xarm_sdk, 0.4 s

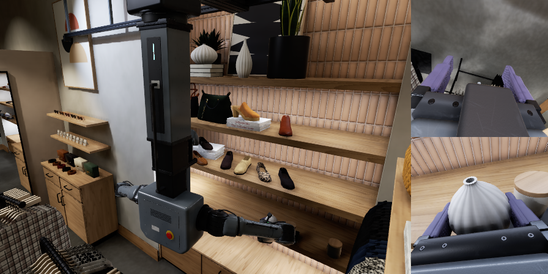R 656 -346 96, 96 -6 -26, -7 -100 0, 91. L 314 341 -8, 0 0 -100, 0 -100 0, 94. Base. Camera -852 -729 1131, 82 51 -27, 53 -85 0
right.set_servo_cartesian([656.1, -345.9, 96.2, -180.0, -75.0, -3.8])
right.set_gripper_position(820)
left.set_servo_cartesian([314.0, 340.8, -7.6, -180.0, 0.0, 0.0])
left.set_gripper_position(850)
base.move(0.0, 0.0, 0.0)

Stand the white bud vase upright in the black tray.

right.set_servo_cartesian([696.4, -349.8, 84.5, -180.0, -75.0, -3.8])
right.set_gripper_position(730)
left.set_servo_cartesian([313.9, 340.7, -7.6, -180.0, 0.0, 0.0])
